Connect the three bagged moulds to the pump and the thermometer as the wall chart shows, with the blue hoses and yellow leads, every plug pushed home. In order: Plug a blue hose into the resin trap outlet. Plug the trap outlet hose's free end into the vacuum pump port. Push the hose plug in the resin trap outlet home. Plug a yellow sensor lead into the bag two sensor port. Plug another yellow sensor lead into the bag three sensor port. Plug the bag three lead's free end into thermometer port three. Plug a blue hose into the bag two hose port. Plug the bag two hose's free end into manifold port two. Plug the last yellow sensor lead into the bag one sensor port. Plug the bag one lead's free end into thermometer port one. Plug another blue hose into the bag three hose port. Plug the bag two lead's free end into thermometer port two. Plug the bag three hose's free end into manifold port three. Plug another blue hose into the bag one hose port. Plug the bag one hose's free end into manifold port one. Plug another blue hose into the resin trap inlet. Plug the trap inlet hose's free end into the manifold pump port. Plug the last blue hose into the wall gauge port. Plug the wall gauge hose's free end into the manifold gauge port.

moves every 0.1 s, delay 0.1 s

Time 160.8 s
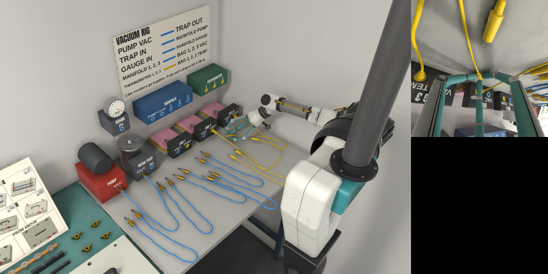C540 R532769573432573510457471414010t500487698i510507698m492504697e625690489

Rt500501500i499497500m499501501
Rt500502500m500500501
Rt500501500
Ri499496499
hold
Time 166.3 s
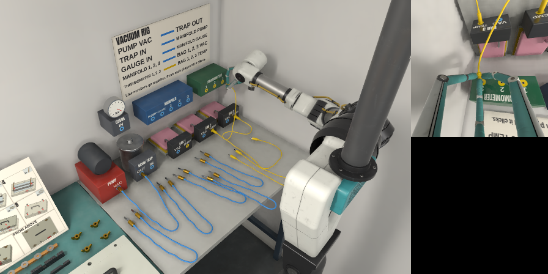C540 R529723612468574559405473483008t500488699i509506699m494504698e606685497

R499497500500498499500
R498497501499496498500
R497497501499495497500
R497497501499493497500
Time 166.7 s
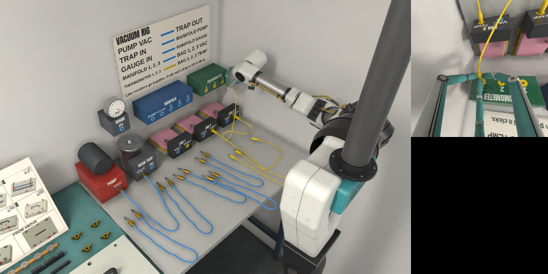C540 R529723613467575558405474481008t500488699i509506699m494504698e606684497

R497496500499493497500
R498496500500494497500
R499497500500496498500
hold
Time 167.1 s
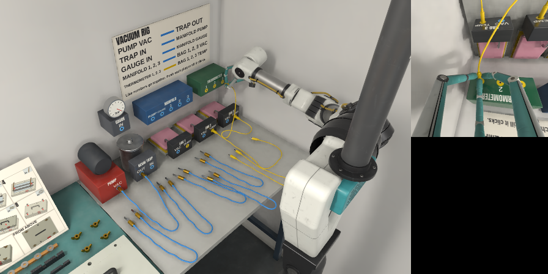C540 R528723613466577554406477474008t500488699i509506699m494504698e605682499

Rt500503499
hold
hold
R499498498500499500500
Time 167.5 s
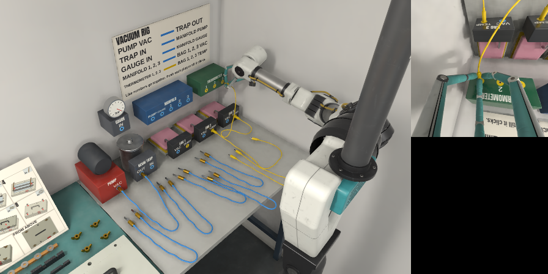C540 R528722614466577554407478472008t500487699i509506699m494504698e604681499

R499498498500498500500
R498498498
hold
R499498499
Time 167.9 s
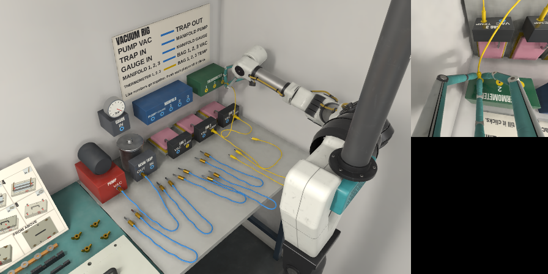C540 R527722614465577553407477471008t500487699i509506699m494504698e604681499

R498498500
R498498501
R497498501
hold
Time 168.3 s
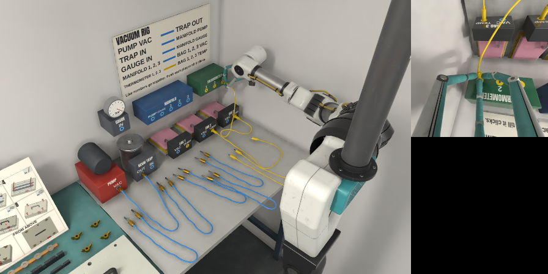C540 R527722614465577553407478471008t500487699i509506699m494504698e603681500

R498498499
Rt500502500i498501500
hold
Rt500500502i502503503m498501502
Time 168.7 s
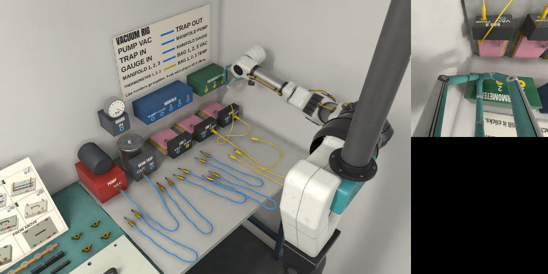C540 R526722615465577553407478471002t500491698i506502697m494503698e602680500

Rt500500501i499500500m502499500
Rt500499501i501501501m498501501
hold
Rt500499500i502501501
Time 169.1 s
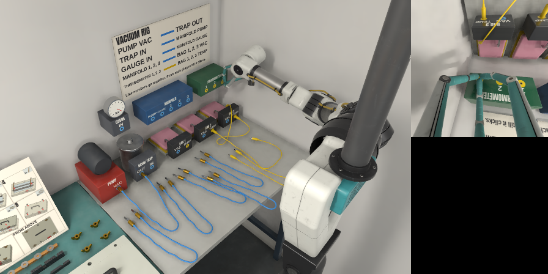C540 R526722615465577553407478471004t500491699i507504699m493504699e602680500

R503500496501502501500t500499500
R506503492501504502500i501501500
R510507487501507503500t500498500i502502500m498501500
R513511484501510504500t500499500i501501500
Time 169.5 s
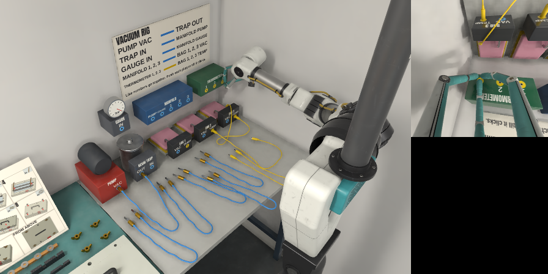C540 R527723614465576555407477473007t500490699i509505699m492505699e603681499

R512515483501513504500t500497500i503501500m497502500
R510518484501516505500t500499500i501500500m499501500
R506521486500517506500t500497500i503501500m497502500
R504523488500518506500t500499500i501501500m499500500
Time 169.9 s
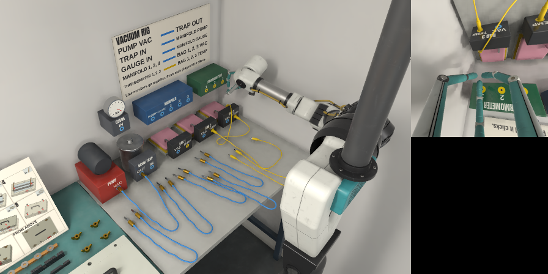C540 R531728610470574560405472487012t500487700i511506699m489506699e608687495

R502524490501518506500t500497500i503502500m497501500
R500525492501518506500
R499525495501515505500
R498524497501511503500
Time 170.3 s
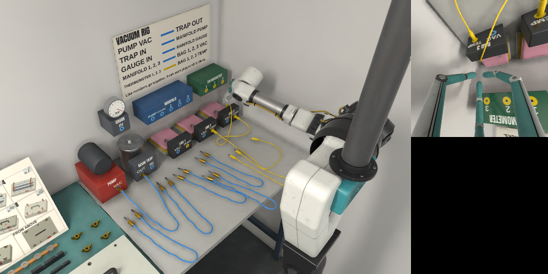C540 R532737607477572565406465506019t500484700i514508699m486508699e606695490

R497520499501507502500
R498516500
R498510500500502501500
R499505499
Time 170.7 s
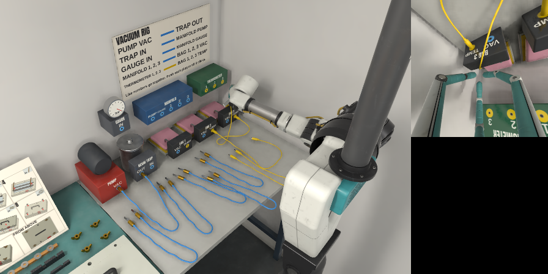C540 R531744608481571568408463513020t500484700i514508699m486508699e601698487

hold
R500499498
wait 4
R500500499
R501501499
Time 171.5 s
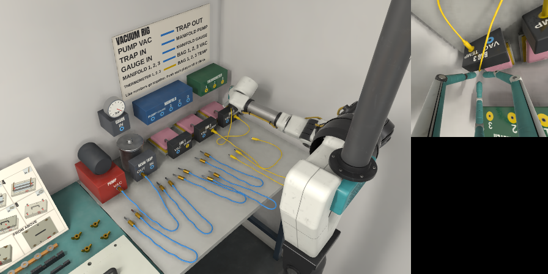C540 R531745608481571567408462514020t500484700i514508699m486508699e600699487

R501504499
R501506499
R501507498
R501507499
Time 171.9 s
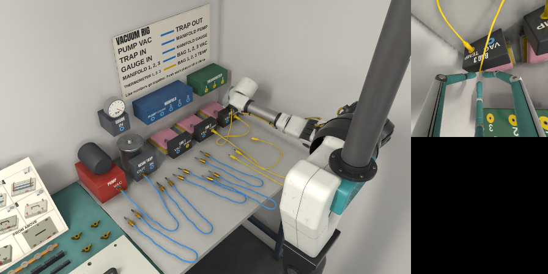C540 R531747608481571567408463514020t500484700i514508699m486508699e599699487

R501505499
R501503499t500503500i498499500m502499500
R500502498t500501500
R500503498t500505499i493495498m507496498
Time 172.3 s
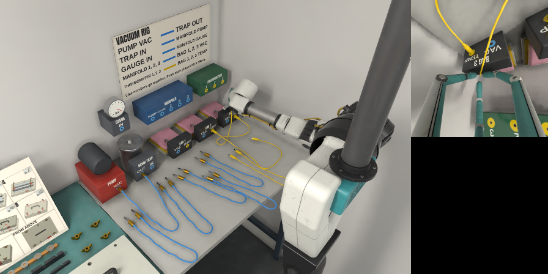C540 R532749608481571567408462514018t500486699i514508699m486508699e599699486

Rt500507497i490494496m510494496
R500502499t500507498i491495497m509495497
Ri494497498
hold
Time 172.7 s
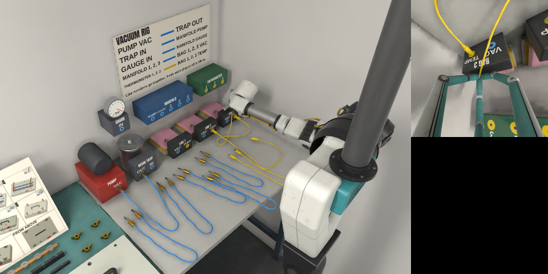C540 R532750608481571567408463514001t500493697i506504697m495502696e599699486

Rt500503499i494496498m504498499
hold
hold
R500496498
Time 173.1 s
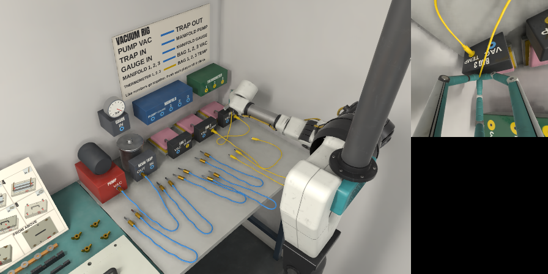C540 R532750608481571567408462514000t500493697i506504697m496503697e599699486

R500493498
R501488498
R501484498t500501500i497498499m501499500
R501481497t500500501i499499500m499501501
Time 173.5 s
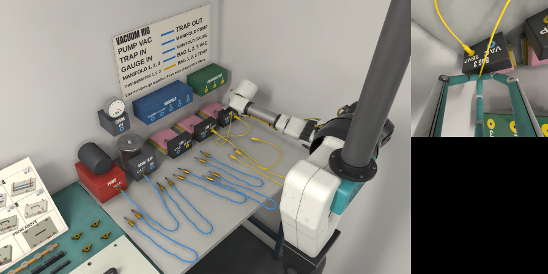C540 R531749608481571567408463514000t500493697i506504697m496503697e599699486

R500480495
R501480494
R501481492t500502500m501499500
R502483491
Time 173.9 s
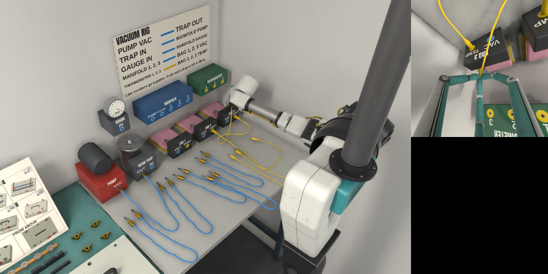C540 R532743608481571567408462514002t500492698i507504698m495503698e601698487

R503486490i497498500
R503489491i497498499
R502492492t500502500
Ri497498499m502499500
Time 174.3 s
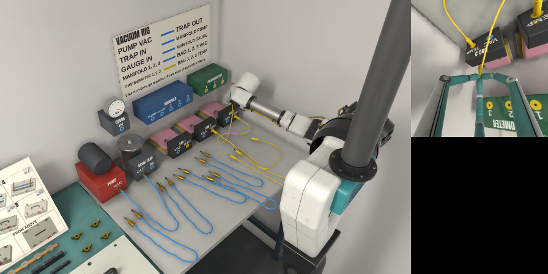C540 R532739605481571567408462514001t500492699i507504699m495503698e604698487

Rt500503499
Ri496497499
Rm502498499
hold
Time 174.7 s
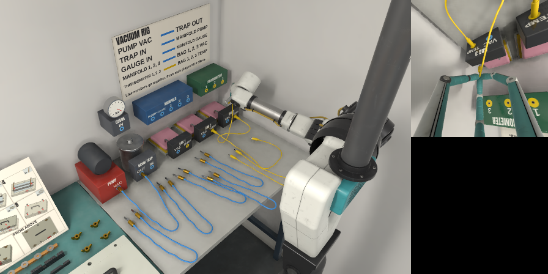C540 R533738604481571567408462514001t500493699i506504699m496503698e605699487

hold
R501495497
R501491495
R502489493
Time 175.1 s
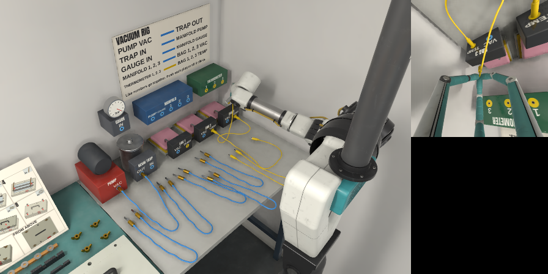C540 R533738604481571567408462514000t500493699i506504699m496503698e605699487

R502489490
R502491487
R503494485
R503496484
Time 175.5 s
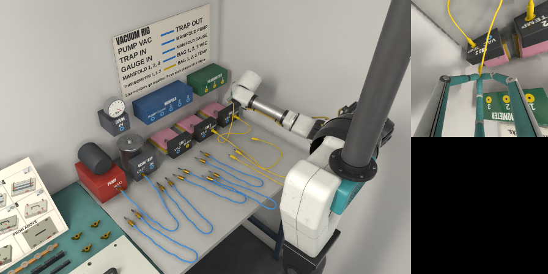C540 R533735602481571567408462514000t500493699i506504699m496503698e607699486

R503499484
R503503485
R502507487
R501512489
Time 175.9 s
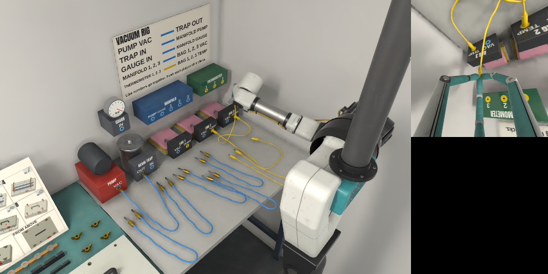C540 R534735597481571567408462514000t500493699i506504699m496503698e610700484

R500514490
R501515490
R502515491
R502514491
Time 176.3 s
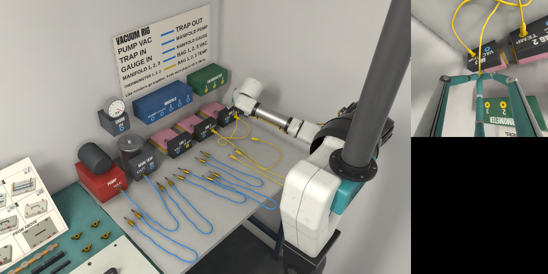C540 R534739594481571567408463514000t500493699i506504699m496503698e611703482

R501514492
R501514493
R501514494
R501513495
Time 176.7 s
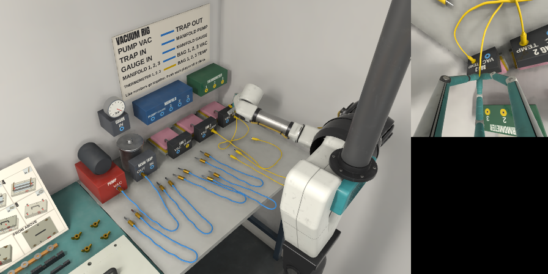C540 R535744592481571567408462514000t500493699i506504699m496503698e612705479

R500512496
R500508497
R500506498
hold
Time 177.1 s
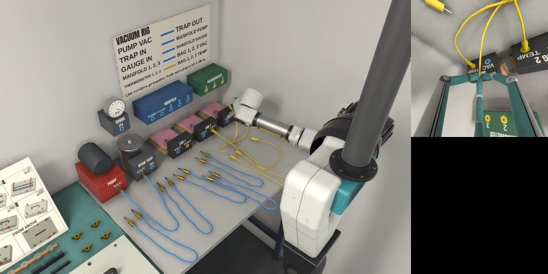C540 R535749591481571567408462514000t500493699i506504699m496503698e612706478

hold
hold
hold
hold
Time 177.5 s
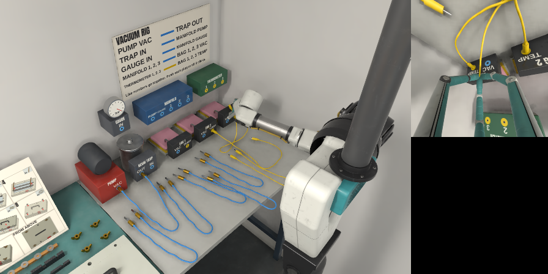C540 R535750591481571567408463514000t500493699i506504699m496503698e612706478

R500499499
R500500499
R500501499
R500502499
R500503499
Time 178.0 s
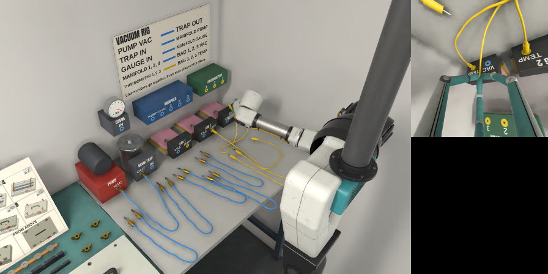C540 R535751591481571567408462514000t500493699i506504699m496503698e612706478

R500503499
R500502499
Rm502499499
Rt500500499i499499499m499500500
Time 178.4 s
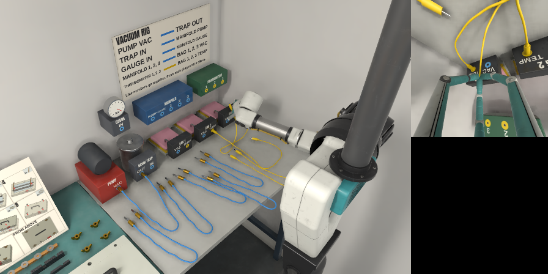C540 R535752591481571567408462514000t500493699i506504699m496503698e612706477

Rt500495500i504502500m494503501
Rt500492501i508504501m491505501
Rt500492501i507504501m491505501
Rt500496501
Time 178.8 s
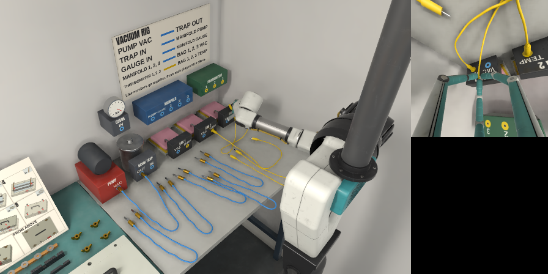C540 R535752591481571567408462514011t500488699i510506699m490505699e611706477

Rt500499500m499501500
hold
hold
R500494499t500499500m499500500
R500490500i501501500m499501500
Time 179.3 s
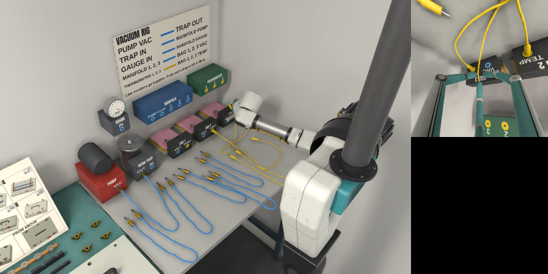C540 R535752591481571567408462514020t500484699i514508700m486508699e611706477

R499485502t500499500
R499483505
R498483509
R497485512t500499500i501500500m499500500
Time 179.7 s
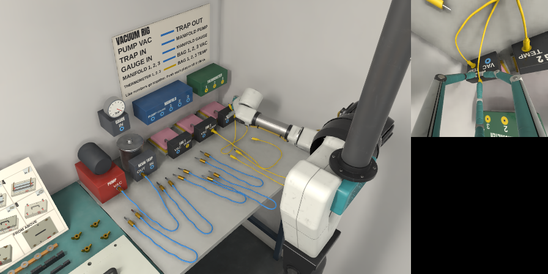C540 R535748593481571567408463514022t500483699i515509700m485509699e611705479

R496488516
R495491519
R495493519
R496497516
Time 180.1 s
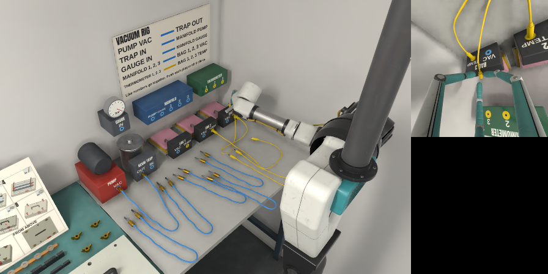C540 R534745598481571567408463514024t500482700i516509700m484509699e608703482

R497499512
R498500508
R498500504
hold
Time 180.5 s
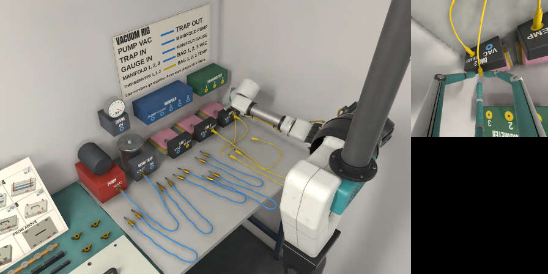C540 R532745603481572567408463514024t500482700i516509700m484509699e604701484

hold
hold
R500499498502499500500
R500500498504498501500
R500501497507497501500
